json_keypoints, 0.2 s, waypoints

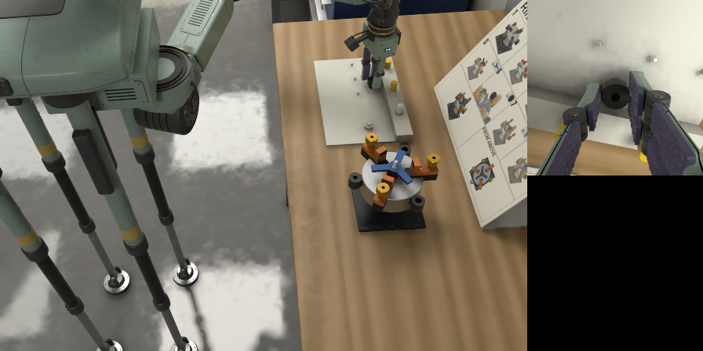R 712 185 39, 0 0 -100, -24 97 0, 26. Base. Camera 409 -854 1009, 1 61 -79, 100 -6 -4
{"arm": {"points": [712.0, 184.9, 159.3, 717.5, 163.0, 39.2, 706.2, 207.6, 39.4]}, "base": [0.0, 0.0, 0.000]}

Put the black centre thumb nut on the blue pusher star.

{"arm": {"points": [711.8, 183.5, 195.4, 716.5, 165.2, 75.4, 707.6, 201.3, 75.3]}, "base": [0.0, 0.1, 0.000]}
